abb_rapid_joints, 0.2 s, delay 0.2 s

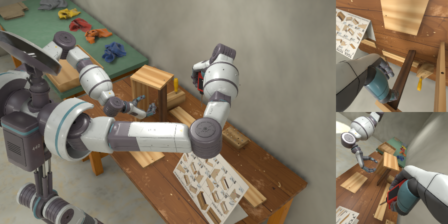R joints 119 74 -94 94 120 -75 -46, 637 -441 492, 0 -2 -100, 43 90 -2, 34, tips 6 30 151, 30 81 153, 7 89 155. L joints 105 15 -119 123 7 -75 -15, 607 -130 288, 100 6 -5, -1 73 68, 45, tips 22 -25 153, 30 -91 155, 6 -91 154. Torso joints 541. Base. Camera -608 -969 1500, 65 38 -66, 49 -87 -1
T_ROB_R: MoveAbsJ [118.8,74.2,-94.4,93.6,120.0,-74.7,-46.3], vmax, fine, tool0;
T_ROB_R: g_MoveTo 34.1;
T_ROB_R: Set_thumb [6.0,30.4,150.7];
T_ROB_R: Set_index [29.8,80.7,153.4];
T_ROB_R: Set_middle [7.2,89.1,154.6];
T_ROB_L: MoveAbsJ [104.6,15.4,-119.4,123.5,7.4,-75.3,-14.8], vmax, fine, tool0;
T_ROB_L: g_MoveTo 45.5;
T_ROB_L: Set_thumb [21.6,-25.1,152.9];
T_ROB_L: Set_index [29.6,-90.6,154.6];
T_ROB_L: Set_middle [5.7,-91.2,154.0];
Set_torso [540.8];
Set_base [0.0,0.0,0.0];

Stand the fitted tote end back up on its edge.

T_ROB_R: MoveAbsJ [117.2,81.9,-95.6,92.6,118.6,-73.1,-47.9], vmax, fine, tool0;
T_ROB_R: g_MoveTo 19.4;
T_ROB_R: Set_thumb [18.1,75.9,133.3];
T_ROB_R: Set_index [29.2,53.8,142.4];
T_ROB_R: Set_middle [6.9,69.1,147.7];
T_ROB_L: MoveAbsJ [108.9,10.7,-116.2,122.1,26.0,-83.7,-29.0], vmax, fine, tool0;
T_ROB_L: g_MoveTo 45.8;
T_ROB_L: Set_thumb [22.2,-25.2,152.8];
T_ROB_L: Set_index [29.6,-90.9,154.6];
T_ROB_L: Set_middle [5.7,-91.6,154.5];
Set_torso [541.7];
Set_base [-0.1,0.0,0.0];
